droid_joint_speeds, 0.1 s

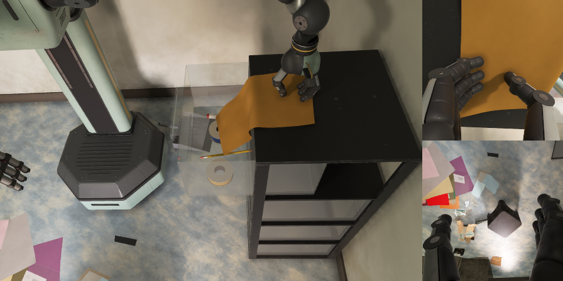R joints 121 -8 -116 70 -71 39 78, 554 78 938, 0 0 -100, 0 100 0, 126, tips 0 -75 145, 23 74 147, 0 74 147, -23 74 147. L joints -35 133 -68 67 34 55 -134, 281 809 898, 0 -2 -100, 4 -100 2, 29, tips 0 26 145, 23 -22 146, 0 -20 146, -23 -21 146. Torso joints 609. Camera 896 646 1560, -57 -7 -82, -2 100 -8

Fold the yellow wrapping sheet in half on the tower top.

[0.00, 0.00, 0.00, 0.00, 0.00, 0.00, 0.00, 0.00, 0.000, 0.000, 0.000, 0.000, 0.000, 0.000, 0.000, 0.000, 0.000, 0.000, 0.000, 0.000, -0.08, -0.50, 0.28, -0.88, -0.09, 0.48, 0.01, 0.74, 0.000, 0.000, 0.000, 0.000, 0.000, 0.000, 0.000, -0.012, 0.008, 0.000, 0.000, 0.000, 0.000]
